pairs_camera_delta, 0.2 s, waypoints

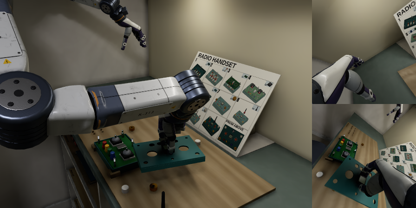R 34 115 724, 1 92 39, -23 -37 90, 24, tips 15 26 124, 24 65 126, 7 66 125, -10 42 56, -22 42 51. L -107 -279 1262, 0 92 40, -82 23 -52, 96, tips 15 12 123, 21 -106 124, 4 -106 125, -13 -106 122, -28 -104 102. Base. Camera 509, 0 -92 -39

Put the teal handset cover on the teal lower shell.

R: position x=-42 y=-12 z=+28 rotation rx=+0.0 ry=-25.5 rz=-10.4 grip=-15 thumb thumb_x=+4 thumb_y=+25 thumb_z=-8 index index_x=-2 index_y=-15 index_z=-5 middle middle_x=-1 middle_y=-11 middle_z=-4 ring ring_x=-1 ring_y=+1 ring_z=-1 little little_x=+0 little_y=+0 little_z=+0 | L: position x=+0 y=+0 z=+0 thumb thumb_x=+0 thumb_y=+0 thumb_z=+0 index index_x=+0 index_y=+0 index_z=+0 | base forward=+0 left=+0 turn_left=+0.0
